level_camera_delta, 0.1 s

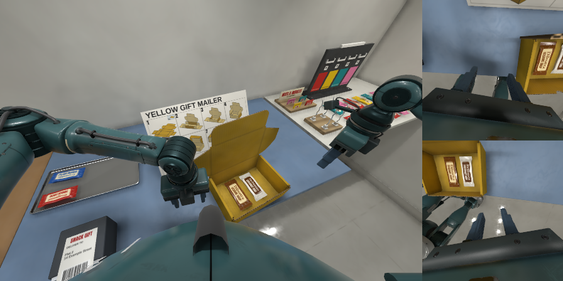R 331 348 269, -14 99 0, 76 11 64, 36. L -62 437 189, 1 100 1, 98 -1 22, 65. Base. Head 0 45. Camera 561, 0 71 71, 100 0 0

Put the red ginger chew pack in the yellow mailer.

R500500500500500500500 L434506505499520501505 B500500500 E499500
